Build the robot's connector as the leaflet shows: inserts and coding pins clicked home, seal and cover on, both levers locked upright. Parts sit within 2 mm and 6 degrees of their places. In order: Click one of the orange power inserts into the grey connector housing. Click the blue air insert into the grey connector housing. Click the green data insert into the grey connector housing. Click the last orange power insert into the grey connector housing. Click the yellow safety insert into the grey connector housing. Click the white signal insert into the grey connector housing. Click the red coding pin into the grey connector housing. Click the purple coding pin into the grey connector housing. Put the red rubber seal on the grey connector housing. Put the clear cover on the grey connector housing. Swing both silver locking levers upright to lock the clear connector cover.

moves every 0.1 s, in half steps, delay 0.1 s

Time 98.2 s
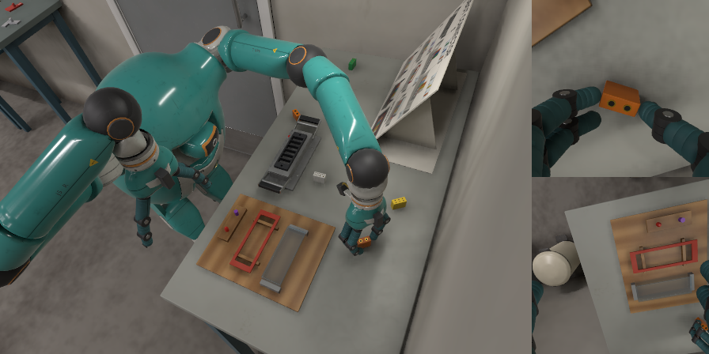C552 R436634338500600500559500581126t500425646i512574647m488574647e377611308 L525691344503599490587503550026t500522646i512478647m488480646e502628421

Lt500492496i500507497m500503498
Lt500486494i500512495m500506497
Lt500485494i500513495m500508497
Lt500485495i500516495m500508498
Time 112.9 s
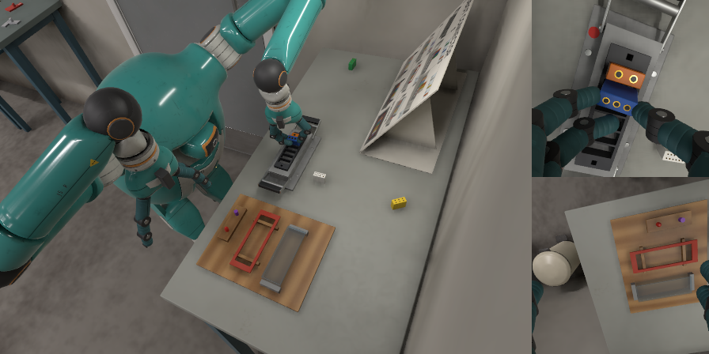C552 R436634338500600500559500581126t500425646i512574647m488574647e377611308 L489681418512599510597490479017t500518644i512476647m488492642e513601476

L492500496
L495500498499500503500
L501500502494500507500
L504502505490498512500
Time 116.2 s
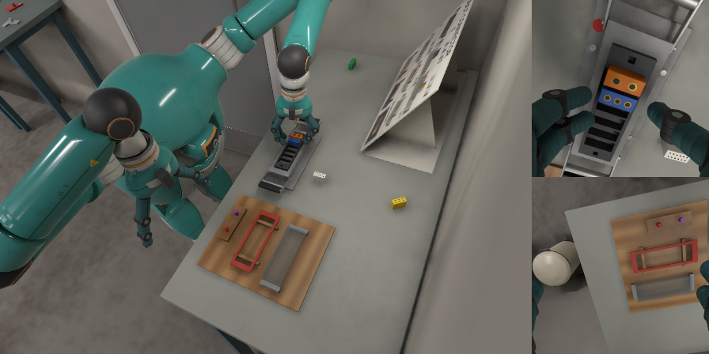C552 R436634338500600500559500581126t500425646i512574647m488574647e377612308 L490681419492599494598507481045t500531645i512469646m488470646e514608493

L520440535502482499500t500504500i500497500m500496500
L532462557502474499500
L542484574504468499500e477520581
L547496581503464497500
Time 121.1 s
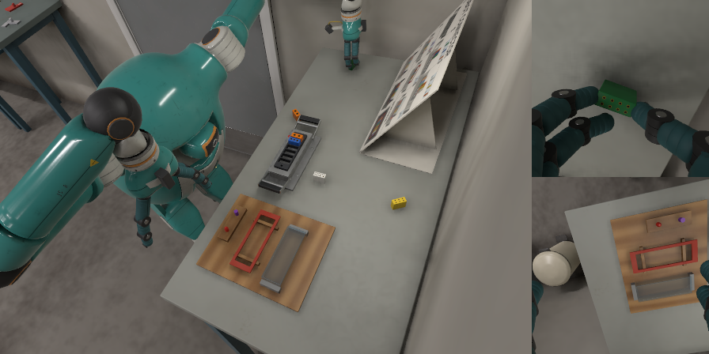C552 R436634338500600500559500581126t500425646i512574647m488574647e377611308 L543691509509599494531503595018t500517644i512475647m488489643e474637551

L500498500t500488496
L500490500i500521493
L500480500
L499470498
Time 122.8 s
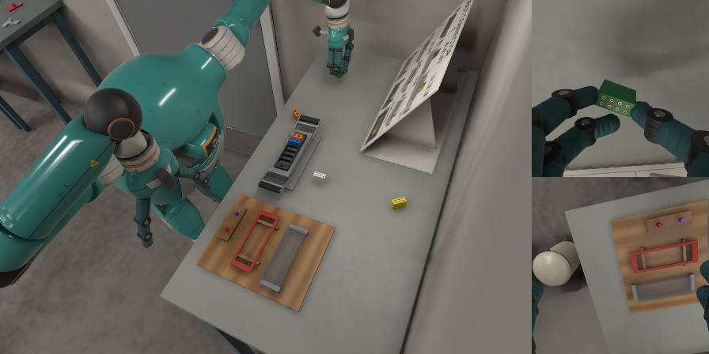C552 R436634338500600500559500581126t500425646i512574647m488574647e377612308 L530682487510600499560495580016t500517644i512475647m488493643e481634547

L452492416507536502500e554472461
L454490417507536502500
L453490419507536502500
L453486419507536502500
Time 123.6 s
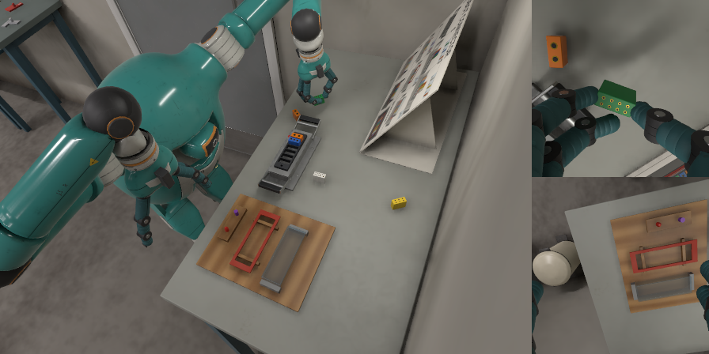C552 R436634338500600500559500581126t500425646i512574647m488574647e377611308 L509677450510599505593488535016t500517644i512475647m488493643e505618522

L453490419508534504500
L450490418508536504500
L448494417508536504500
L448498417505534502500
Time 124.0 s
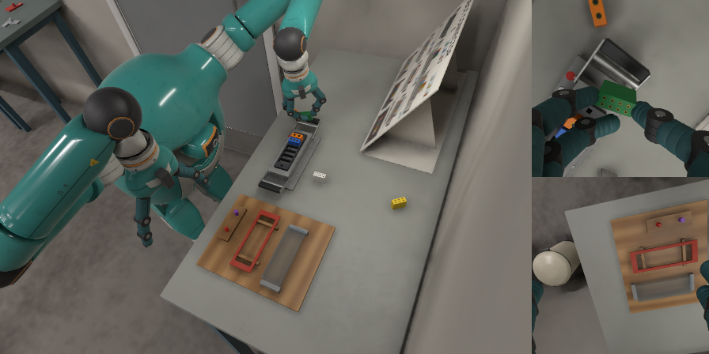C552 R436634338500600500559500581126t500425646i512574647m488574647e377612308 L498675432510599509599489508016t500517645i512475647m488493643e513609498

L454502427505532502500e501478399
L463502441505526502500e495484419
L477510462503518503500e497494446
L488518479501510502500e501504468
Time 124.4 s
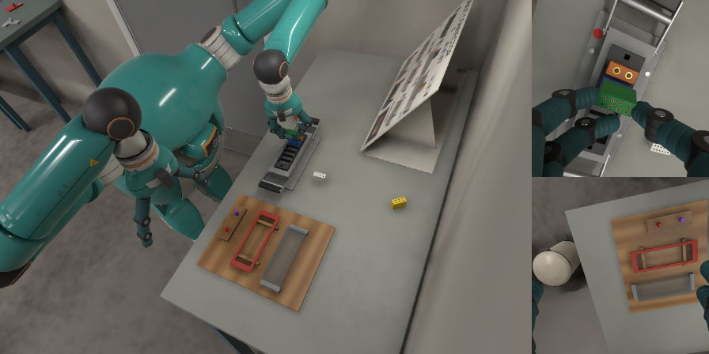C552 R436634338500600500559500581126t500425646i512574647m488574647e377612308 L488675416511599512598491484016t500517645i512475647m488493643e514604475

L495518491
L499514498
hold
L500502500
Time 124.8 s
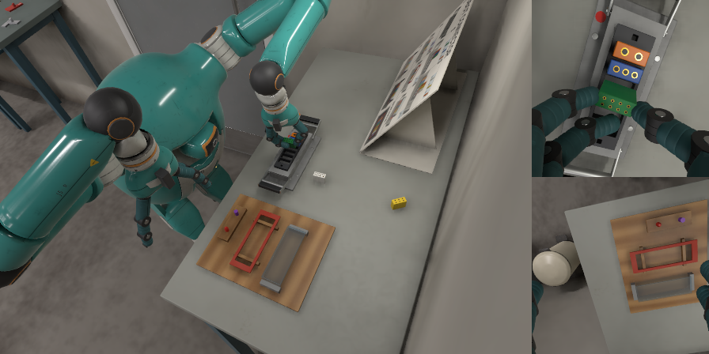C552 R436634338500600500559500581126t500425646i512574647m488574647e377611308 L486679413511599512598492480016t500517645i512475647m488493643e515605471

hold
hold
L503504503
L504508505499502498500
L503510503
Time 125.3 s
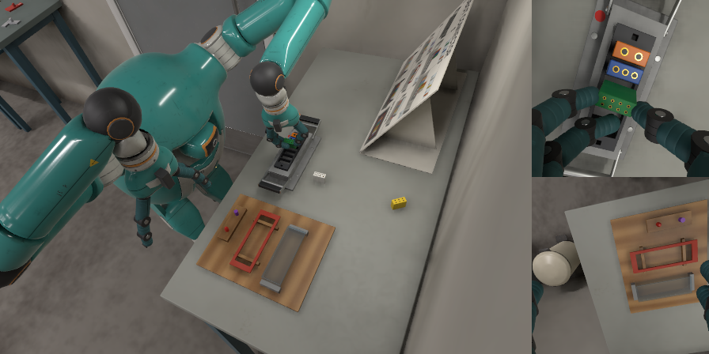C552 R436634338500600500559500581126t500425646i512574647m488574647e377611308 L487679413511599511598492480016t500517645i512475647m488493643e515605471

L501512502
L500510500
hold
L497500497
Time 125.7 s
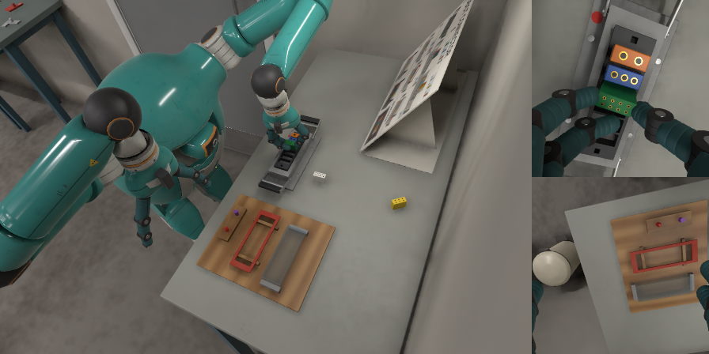C552 R436634338500600500559500581126t500425646i512574647m488574647e377611308 L487682414512599511597491479016t500517645i512476647m488493643e515606471

L494500496
L497500497496500501500
L501500502492500507500
L504502505488498513500
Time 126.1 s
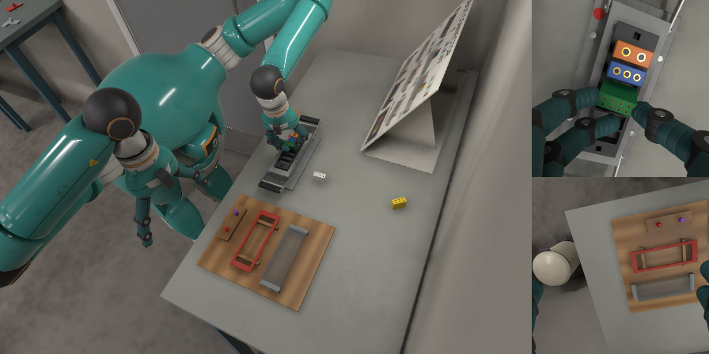C552 R436634338500600500559500581126t500425646i512574647m488574647e377611308 L486682413511599509597491479016t500518645i512476647m488493643e516607472

L507506506485498518500
L507508508482498521500
L510510509481500524500
L507512508487500516500
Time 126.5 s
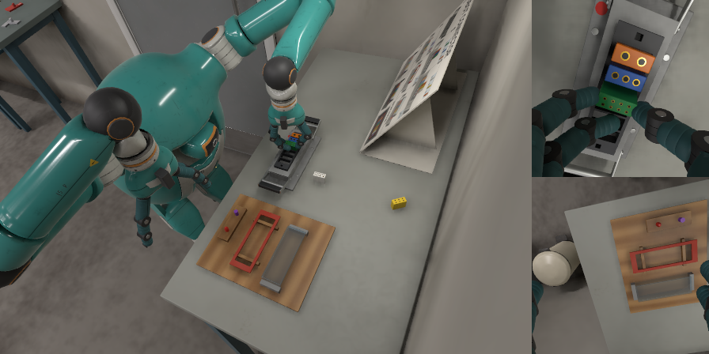C552 R436634338500600500559500581126t500425646i512574647m488574647e377611308 L487683414499600499598501481016t500518645i512476647m488493643e518611482

L503514503496500506500
L500512500
L498514501
hold
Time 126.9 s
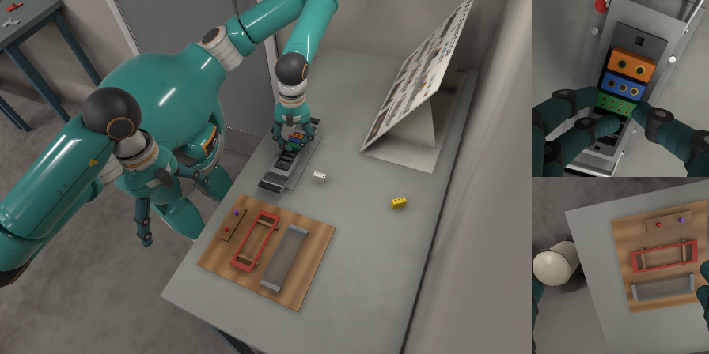C552 R435634338500600500559500581126t500425646i512574647m488574647e377611308 L488685415492599493598507481016t500517645i512476646m488493643e518614488

hold
L500502500
L500496500
L500496500
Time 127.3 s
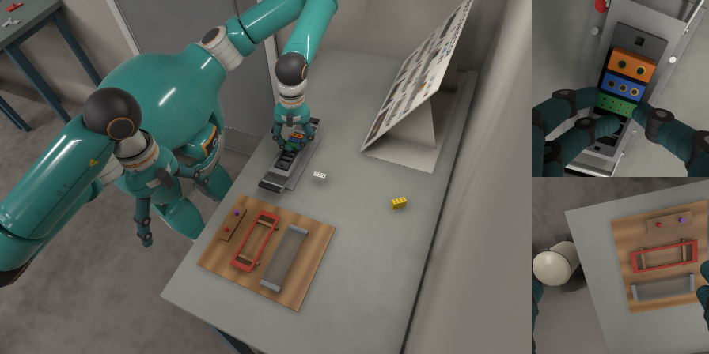C552 R435634338500600500559500581126t500425646i512574647m488574647e377611308 L488684415491599494598507481016t500518644i512476646m488493643e518614488

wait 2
Lt500491497i500516495
Lt500497499i500506499
Lt500501500i500499500m500499500
Lt500502500i500498500m500498500
Lt500503500i500497500m500496501
Lt500504500i500496500m500495501
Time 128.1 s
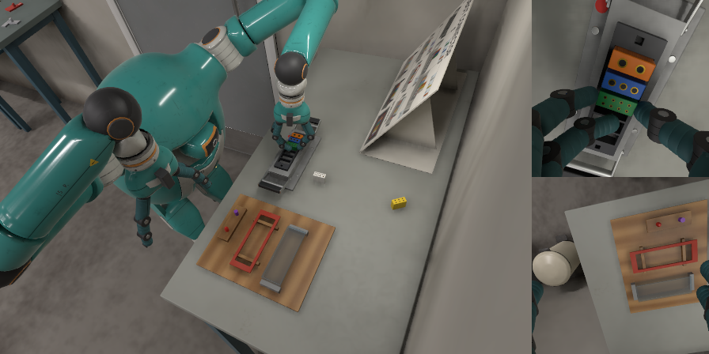C552 R436634338500600500559500581126t500425646i512574647m488574647e377611308 L488684415492599494598507481020t500520645i512474647m488492643e518614488

Lt500511500i500491499m500483502
Li500494500m500482503
Li500498499m500484502
Li500502500m500491502
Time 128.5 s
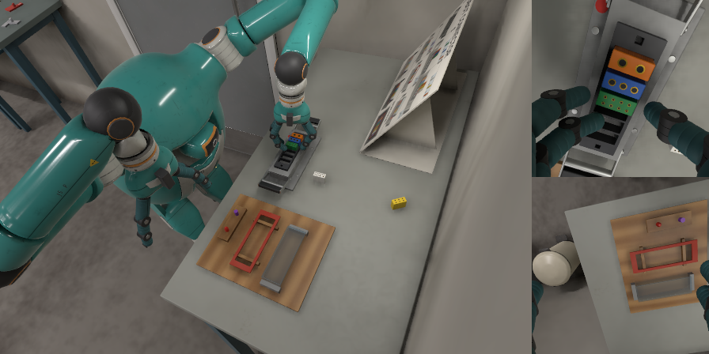C552 R436634338500600500559500581126t500425646i512574647m488574647e377611308 L488684415491599494598507481041t500530645i512467647m488476645e518614488

L501496502i500502500m500495501
L500470504500498500500t500501500
L499446509503496501500t500496500i500504500m500504500e487476516
L501446525506490504500i500505500
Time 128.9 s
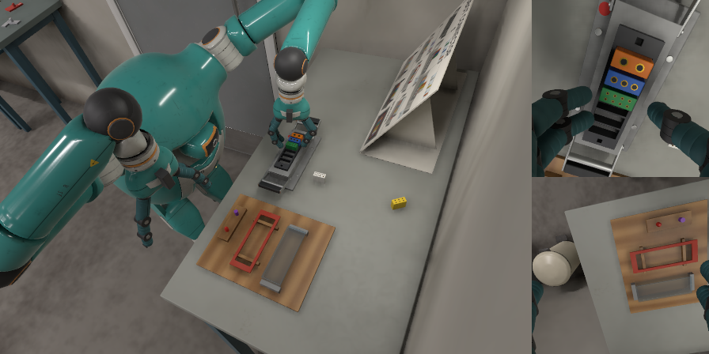C552 R436634338500600500559500581126t500425646i512574647m488574647e377611308 L488680416491599494598507482045t500532645i512469647m488470647e518613489

L503460544509482507500i500505500m500505500
L509478565514472508500t500496500i500505500m500504500
L513496581519466510500t500499500i500501500m500501500
L513500587521464511500t500493499i500505499m500505499
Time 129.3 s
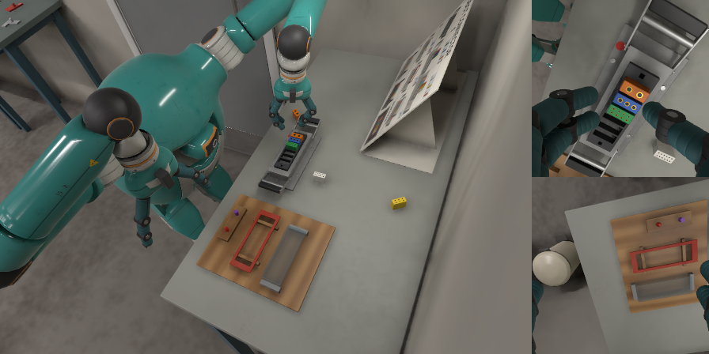C552 R436634338500600500559500581126t500425646i512574647m488574647e377612308 L489672427487599500599513499035t500527645i512474647m488475646e514611498

L513498587521464509500t500499500i500501500m500501500
L512500585522464509500t500493499i500506499m500506499
L511504581524466506500t500501501i500499501m500499501
L509514565519472506500t500495499i500504499m500504499
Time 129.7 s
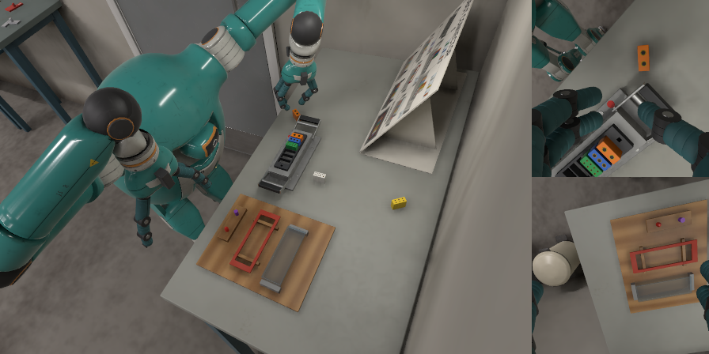C552 R436634338500600500559500581126t500425646i512574647m488574647e377612308 L492672446478597511594518528027t500522645i512478646m488479646e510616513

L507528547514480503500t500502501i500499501m500498501
L503540526509490501500
L500542511504496500500t500503501
L501532502i500499500
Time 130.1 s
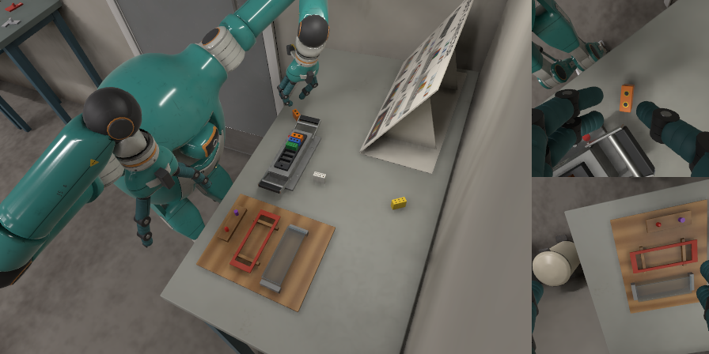C552 R436634338500600500559500581126t500425646i512574647m488574647e377612308 L493679455474595516589517542028t500523645i512477647m488478647e507620520

L501520502m500499500
L500510500
hold
hold
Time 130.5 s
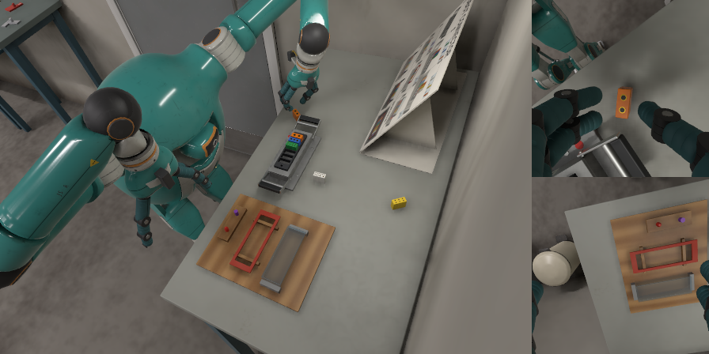C552 R436634338500600500559500581126t500425646i512574647m488574647e377612308 L493683456474595516589517542029t500524646i512477647m488477647e507621520

L499522498e504494492
L499542496500502500500t500499500m500501500e508498488
L496546495t500496499i500503499m500504499
L497538497t500499500i500502500m500502500
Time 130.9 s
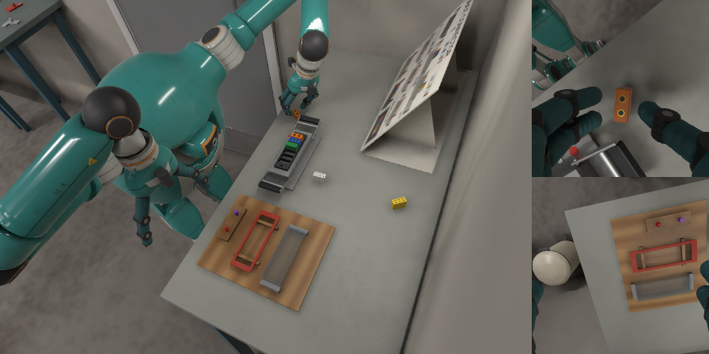C552 R436634338500600500559500581126t500425646i512574647m488574647e377611308 L492689455474595517589517541029t500523646i512477647m488477647e508620519

L499522498t500495499i500504499m500504499
L500512500t500501500i500501500m500500501
Lm500499500
Lm500499500
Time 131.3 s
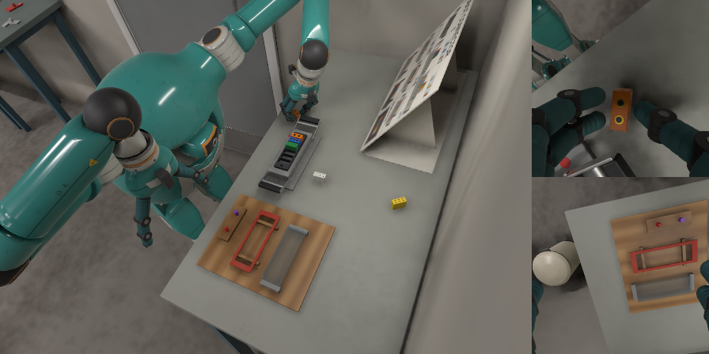C552 R436634338500600500559500581126t500425646i512574647m488574647e377611308 L492693455474595517589517541024t500521645i512480646m488480647e510621518

L500500500t500497501i500503501m500505500
Li500504500m500505500
Lt500496500i500504500m500505500
Lt500494500i500505500m500505500
Lt500494500i500505500m500505500
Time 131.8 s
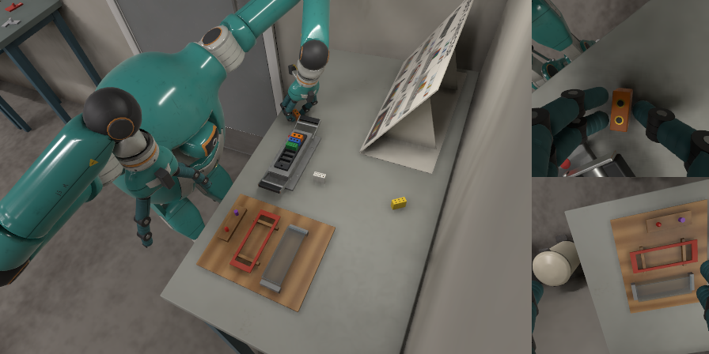C552 R436634338500600500559500581126t500425646i512574647m488574647e377611308 L492693455474595517589517541019t500519646i512483646m488484647e510621518

Li500505500m500505500
Lt500499500i500505500m500502500
Lt500496498i500502499m500503499
Lt500491496i500505497m500506497
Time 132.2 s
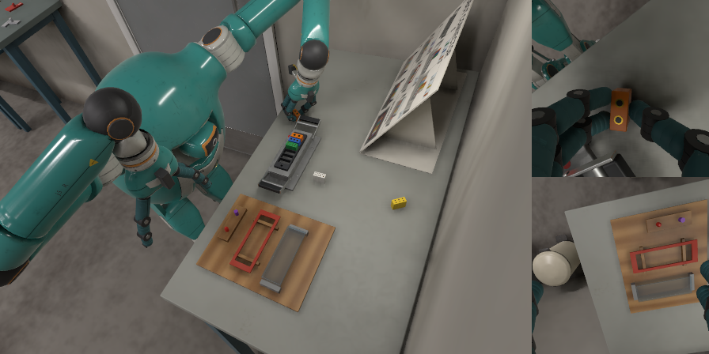C552 R436634338500600500559500581126t500425646i512574647m488574647e377611308 L492693455474595517589517541012t500515646i512486647m488487647e510621518

Lt500486494i500508496m500510496
Lt500486494i500509496
hold
L500498500
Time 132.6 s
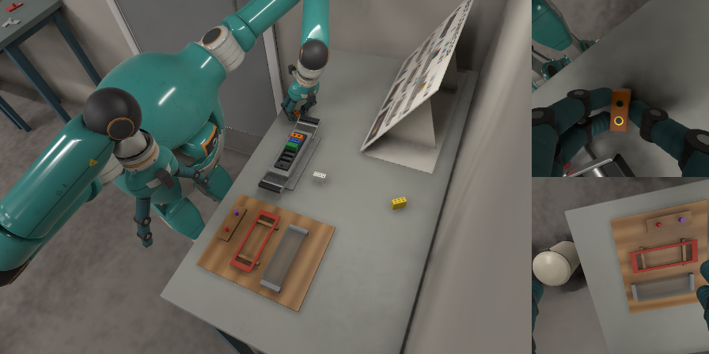C552 R436634338500600500559500581126t500425646i512574647m488574647e377611308 L492693455474595517589517541009t500514645i512487646m488488646e510621518

L500490500
L500480500
L500474500
L501472502
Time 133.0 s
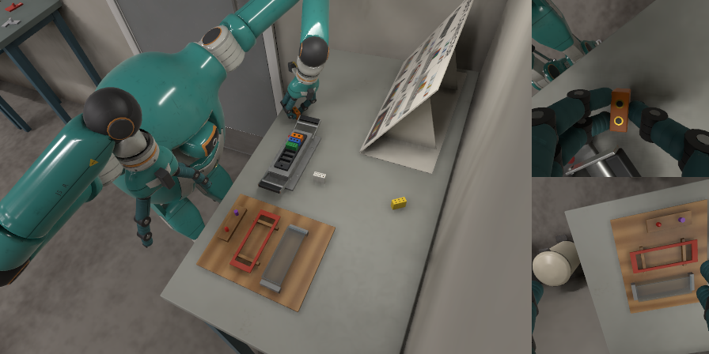C552 R436634338500600500559500581126t500425646i512574647m488574647e377611308 L492690455474595516589517541009t500514645i512487646m488488646e509621518

L501480502
hold
hold
hold
L502478493500498500500
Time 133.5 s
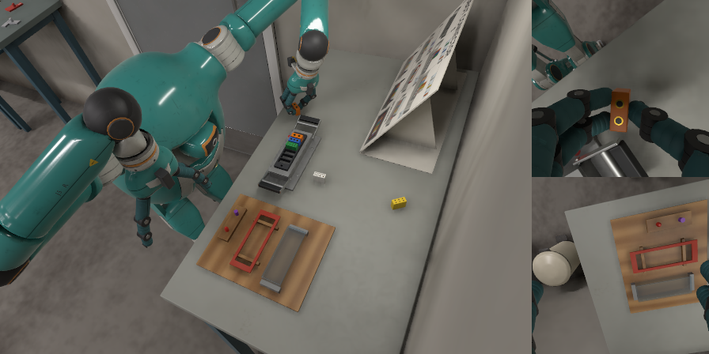C552 R436634338500600500559500581126t500425646i512574647m488574647e377611308 L492687455474595516589517541009t500514645i512487646m488488646e508620519

L508456482502494499500
L521460458501484497500
L530476438499476496500e519480453
L537488422499470496500
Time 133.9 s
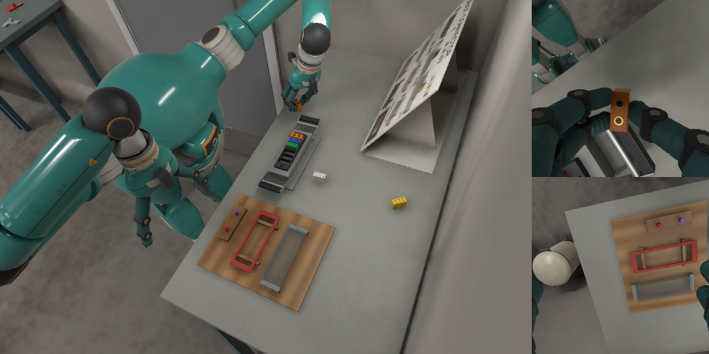C552 R435634338500600500559500581126t500425646i512574647m488574647e377611308 L494680450474595515587516547009t500514645i512487646m488488646e510619516

L538496420499466496500
L536500429499470496500
L531502439499474496500
L531504439499476498500
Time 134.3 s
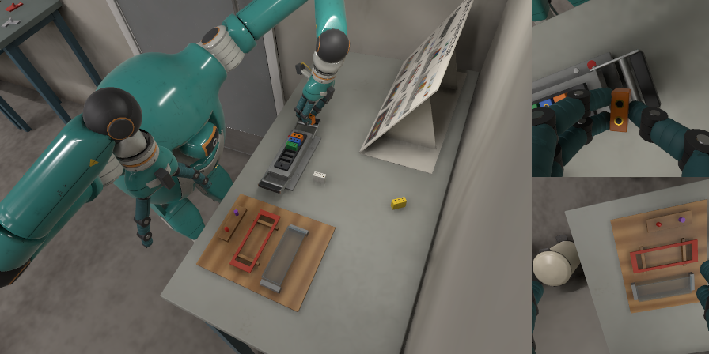C552 R436634338500600500559500581126t500425646i512574647m488574647e377611308 L502679434474596509574514565009t500513645i512487646m488488646e515616503

L536508436499474498500
L539518428499470498500e513498442
L538526424499468498500e511500438
L533532434499472498500
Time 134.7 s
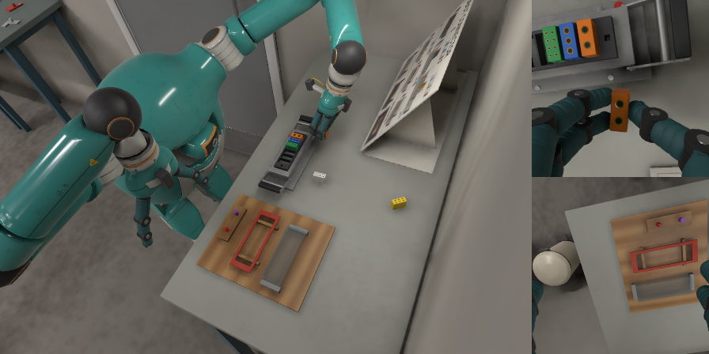C552 R436634338500600500559500581126t500425646i512574647m488574647e377611308 L510681419473596504560514579009t500513645i512487646m488488646e518615491

L526534450497478499500
L517536470497486499500
L506536487
L501528497
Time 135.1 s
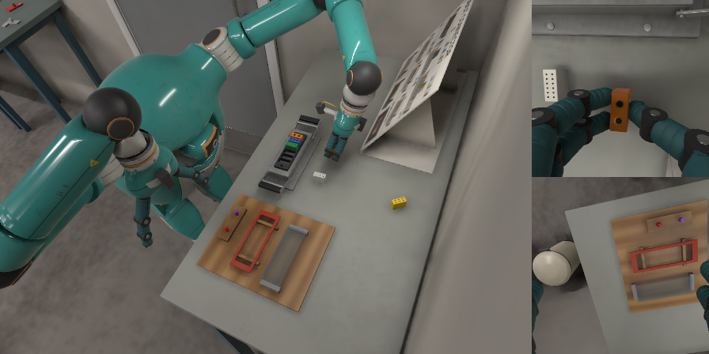C552 R436634338500600500559500581126t500425646i512574647m488574647e377612308 L516688408473596499546514588009t500513645i512487646m488488646e521618481

L502518499500500500500
hold
hold
hold
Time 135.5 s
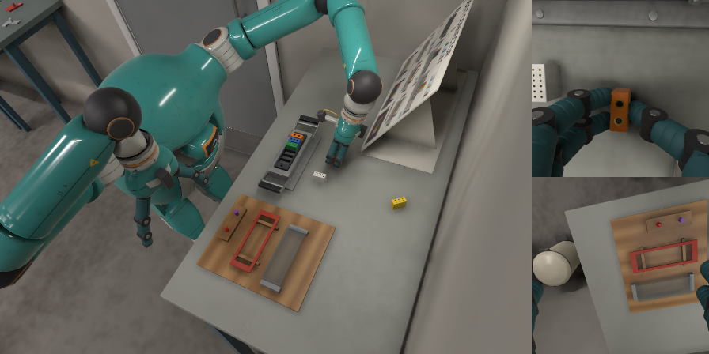C552 R436634338500600500559500581126t500425646i512574647m488574647e377612308 L516693407474596499545514588009t500513645i512487646m488488646e521620480

Lt500494498i500504499m500505498
Lt500501500i500501500m500501500
Lt500502500i500498500m500498500
Lt500502500i500497500m500497500
Lt500503500i500496500m500496500
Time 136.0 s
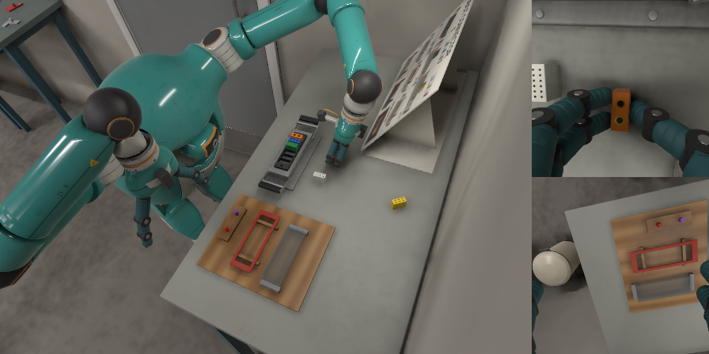C552 R436634338500600500559500581126t500425646i512574647m488574647e377612308 L516693407474596498545514588013t500516646i512486646m488486647e521620480

Lt500508500i500492500m500492500
Lm500492500
hold
hold
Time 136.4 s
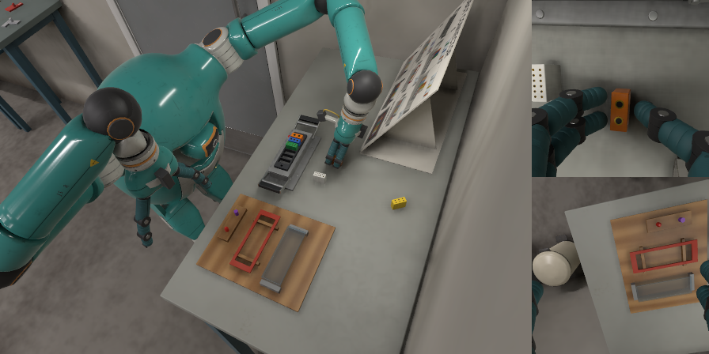C552 R436634338500600500559500581126t500425646i512574647m488574647e377612308 L516693407474596498545514588025t500522646i512480646m488480647e521620480

hold
L500486500
L500462500
L498448501497504499500
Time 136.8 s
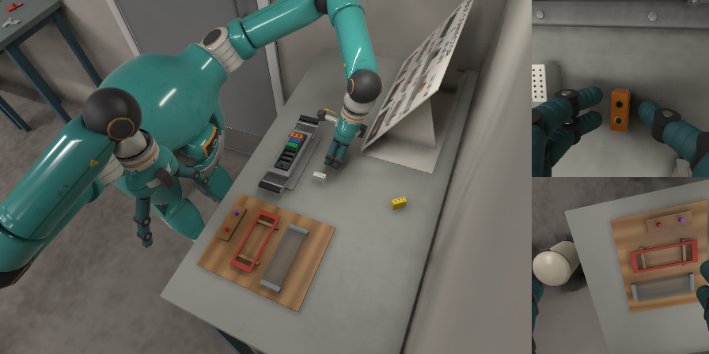C552 R436634338500600500559500581126t500425646i512574647m488574647e377612308 L516692407474596499545514588030t500524646i512477646m488477647e521619480

L498450501495512498500
L499466498492524496500t500508500i500492500m500492500
L501484497489540493500t500511500i500489500m500489500
L501496497486552490500
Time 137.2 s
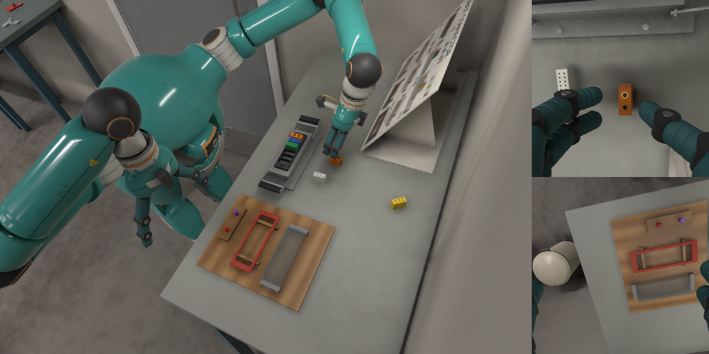C552 R435634338500600500559500581126t500425646i512574647m488574647e377612308 L516682407475597497554516583032t500525646i512476646m488476647e520616482

L499502498485556488500i500494500e498498507
L499502498484558487500
L499500498484560487500
L499500498487560488500
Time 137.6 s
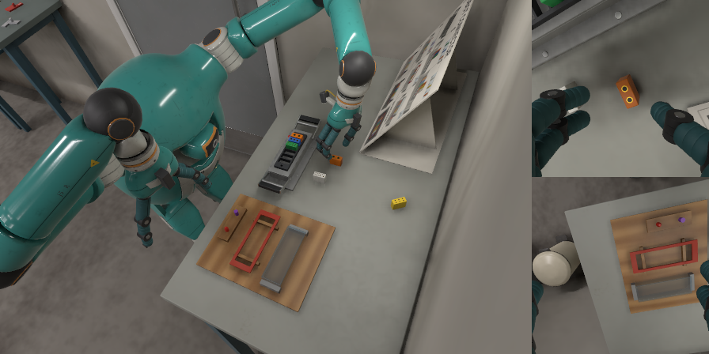C552 R436634338500600500559500581126t500425646i512574647m488574647e378612308 L516682407482598495584518552051t500535646i512467646m488466647e520616483

L499500496489560487500
L499500496491558486500
L499500496491554486500
L499502498491548488500e498496507
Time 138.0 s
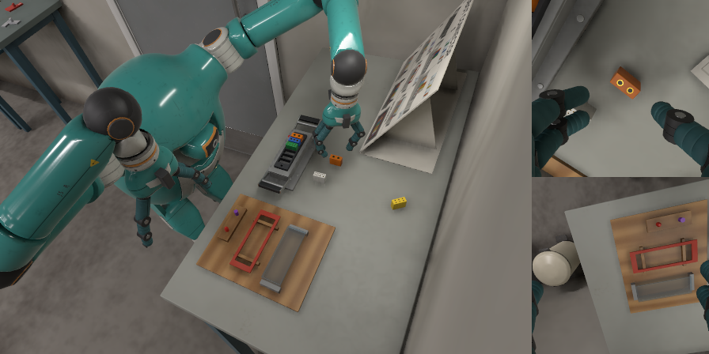C552 R436634338500600500559500581126t500425646i512574647m488574647e378612308 L516681406489599493599511508051t500535646i512466646m488466647e520618485

L500500500495536491500
L500498500497524492500
L500500500499514496500
hold
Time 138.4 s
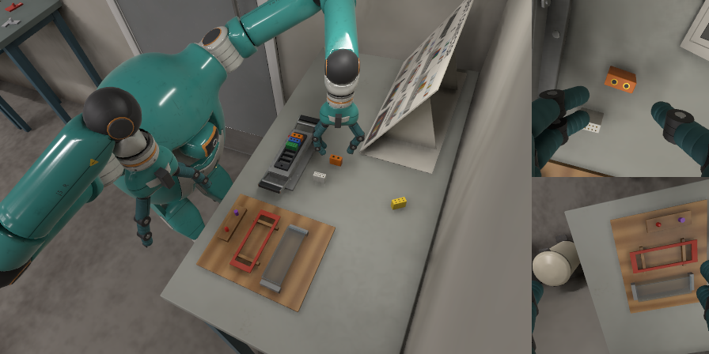C552 R436634338500600500559500581126t500425646i512574647m488574647e377611308 L516682406494599491598504480051t500535646i512466646m488466647e520617486

L500500500
L500500500500500500500
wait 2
L500522500500498500500
L498544501t500496500i500504500m500504500
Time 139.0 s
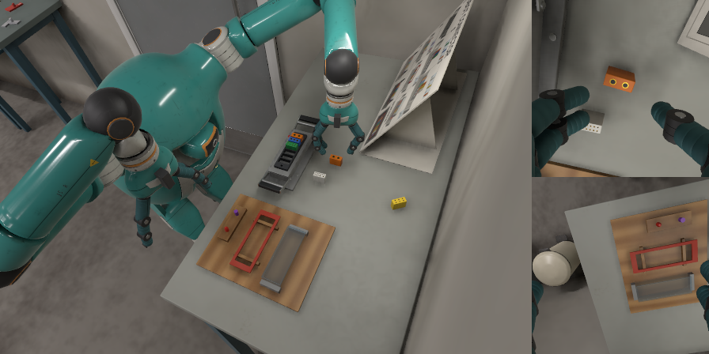C552 R436634338500600500559500581126t500425646i512574647m488574647e377612308 L516681406495599491597503477051t500535646i512466646m488466647e520617486

L498546501500498500500t500495499i500503500
L501536497t500497500m500503500
L501526497t500494499i500504500m500504499
L500514500t500500501i500501500m500501500
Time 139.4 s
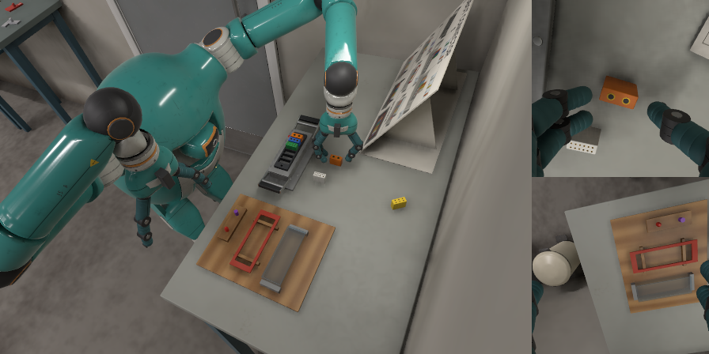C552 R436634338500600500559500581126t500425646i512574647m488574647e377612308 L516690406495599491598503478045t500531645i512469646m488469647e521621485

Lt500501500
Lt500502500
L500500500t500495500i500504500m500504500
Lt500488500i500512500m500512500
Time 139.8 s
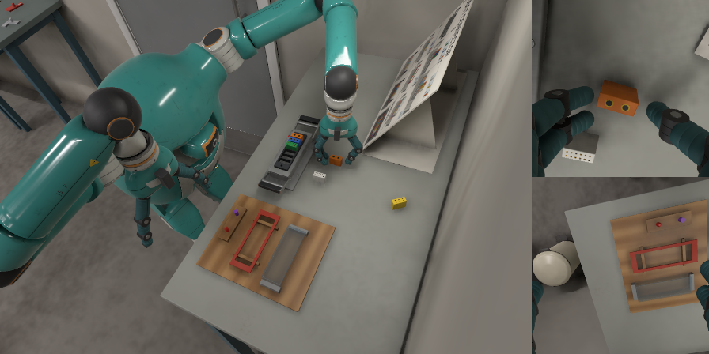C552 R436634338500600500559500581126t500425646i512574647m488574647e377611308 L516692406495599491598503478043t500531646i512470646m488470647e521621485

Lt500488500m500512500
Lt500489500i500512500m500512500
Lt500497498i500502499m500501499
Lt500491496i500507497m500503498
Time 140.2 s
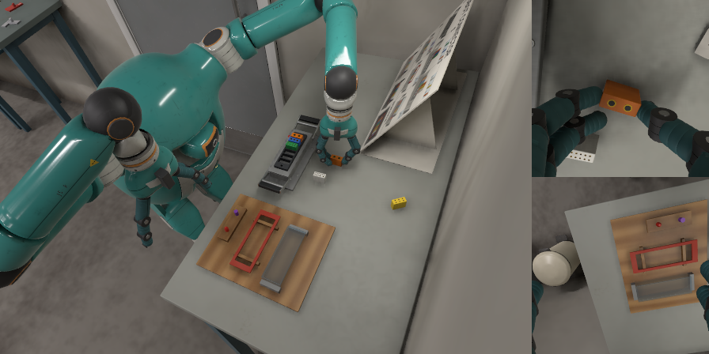C552 R436634338500600500559500581126t500425646i512574647m488574647e377611308 L516692406495599491598503478024t500521647i512478648m488483647e521621485

Lt500485493i500512495m500506496
Lt500485494i500514495m500508497
Lt500485494i500517494m500508497
Lt500487495i500519494m500505499
